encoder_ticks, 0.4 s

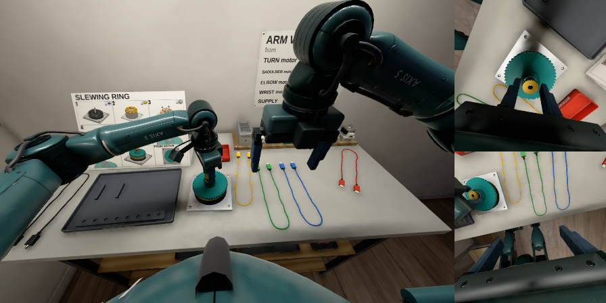R joints 95 39 -66 123 -71 110 -92, 326 -133 255, 0 0 -100, 0 -100 0, 110. L joints 80 20 -80 97 -99 97 8, 440 36 98, 0 0 -100, 92 39 0, 38. Torso joints 408. Base. Camera 113 -5 484, 75 -4 -66, -6 -100 0
3128,2494,1300,3452,1242,3303,1006,110,2954,2280,1133,3148,921,3151,2137,38,408,0,0,2048

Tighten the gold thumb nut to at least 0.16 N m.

3128,2494,1300,3452,1242,3303,1006,110,2952,2280,1135,3149,918,3153,2203,38,408,0,0,2048
